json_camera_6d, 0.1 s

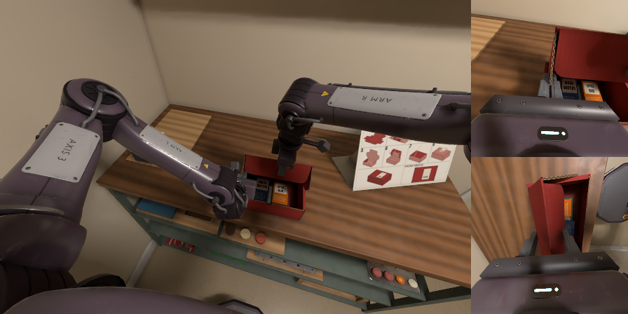R 159 28 634, 5 55 83, -26 81 -52, 49. L 27 65 679, 21 -30 93, 97 17 -17, 2. Base. Head 16 47. Camera 1532, 0 -68 -73
{"right": {"position": [0.159, 0.028, 0.634], "rotation": [0.964, 0.191, -0.183, -0.260, 0.811, -0.524], "gripper": 0.049}, "left": {"position": [0.027, 0.065, 0.679], "rotation": [0.104, -0.940, -0.325, 0.972, 0.166, -0.168], "gripper": 0.002}, "base": [0.000, 0.000, 0.000], "head": [0.278, 0.820]}

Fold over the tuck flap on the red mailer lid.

{"right": {"position": [0.160, 0.029, 0.640], "rotation": [0.962, 0.197, -0.187, -0.267, 0.814, -0.516], "gripper": 0.038}, "left": {"position": [0.028, 0.065, 0.678], "rotation": [0.098, -0.942, -0.321, 0.971, 0.161, -0.176], "gripper": 0.000}, "base": [0.000, 0.000, 0.000], "head": [0.276, 0.821]}
